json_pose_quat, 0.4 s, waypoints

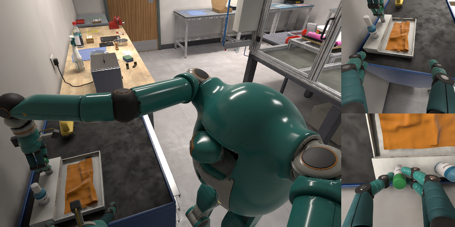R 603 -297 77, 0 2 -100, 20 98 2, 12, tips 0 -15 144, 12 14 146, -12 15 146. L 531 -24 105, 1 -80 -61, -99 7 -11, 126, tips 0 75 145, 12 -74 146, -12 -74 147. Base. Camera 472 309 619, -42 -69 -60, -85 53 -1
{"right": {"position": [0.603, -0.297, 0.077], "rotation": [0.001, -0.101, -0.995, -0.012], "gripper": 0.012, "thumb": [0.000, -0.015, 0.144], "index": [0.012, 0.014, 0.146], "middle": [-0.012, 0.015, 0.146]}, "left": {"position": [0.531, -0.024, 0.105], "rotation": [0.290, 0.594, -0.671, 0.336], "gripper": 0.126, "thumb": [0.000, 0.075, 0.145], "index": [0.012, -0.074, 0.146], "middle": [-0.012, -0.074, 0.147]}, "base": [0.000, 0.000, 0.000]}

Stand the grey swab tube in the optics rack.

{"right": {"position": [0.603, -0.297, 0.069], "gripper": 0.000, "thumb": [0.000, -0.003, 0.139], "index": [0.012, 0.004, 0.142], "middle": [-0.012, 0.004, 0.142]}, "left": {"middle": [-0.012, -0.074, 0.146]}}
